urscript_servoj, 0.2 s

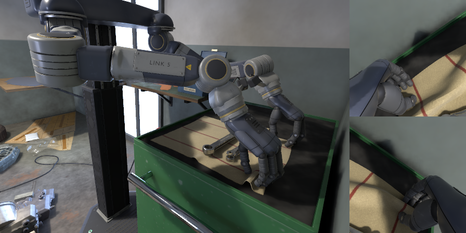R joints 20 81 -91 63 56 -56 54, 676 -82 975, 1 8 -100, 100 0 1, 19, tips 16 31 124, 21 64 126, 4 65 125, -12 64 122, -28 66 110. L joints 24 65 -64 65 39 -65 35, 677 133 975, 2 -9 -100, -100 0 -2, 18, tips 15 -32 124, 21 -65 126, 4 -66 125, -12 -64 122, -28 -66 109. Torso joints 630. Base. Camera 771 -475 1233, -61 71 -34, 75 66 3
servoj([0.3557, 1.4124, -1.5867, 1.0957, 0.9750, -0.9744, 0.9379]) # right
rq_move(206) # right
set_thumb([0.016, 0.031, 0.124]) # right
set_index([0.021, 0.064, 0.126]) # right
set_middle([0.004, 0.065, 0.125]) # right
set_ring([-0.012, 0.064, 0.122]) # right
set_little([-0.028, 0.066, 0.110]) # right
servoj([0.4216, 1.1329, -1.1211, 1.1341, 0.6837, -1.1419, 0.6194]) # left
rq_move(207) # left
set_thumb([0.015, -0.032, 0.124]) # left
set_index([0.021, -0.065, 0.126]) # left
set_middle([0.004, -0.066, 0.125]) # left
set_ring([-0.012, -0.064, 0.122]) # left
set_little([-0.028, -0.066, 0.109]) # left
set_torso([0.630])
set_base([0.000, 0.000, 0.0000])

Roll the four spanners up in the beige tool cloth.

servoj([0.3601, 1.4047, -1.5882, 1.1059, 0.9708, -0.9797, 0.9450]) # right
rq_move(224) # right
set_thumb([0.015, 0.033, 0.124]) # right
set_index([0.021, 0.058, 0.126]) # right
set_middle([0.004, 0.061, 0.126]) # right
set_ring([-0.012, 0.058, 0.122]) # right
set_little([-0.027, 0.060, 0.110]) # right
servoj([0.4282, 1.1243, -1.1242, 1.1464, 0.6813, -1.1489, 0.6236]) # left
rq_move(225) # left
set_thumb([0.015, -0.036, 0.124]) # left
set_index([0.021, -0.059, 0.126]) # left
set_middle([0.004, -0.062, 0.125]) # left
set_ring([-0.012, -0.059, 0.122]) # left
set_little([-0.028, -0.060, 0.109]) # left
set_base([0.000, 0.000, -0.0002])
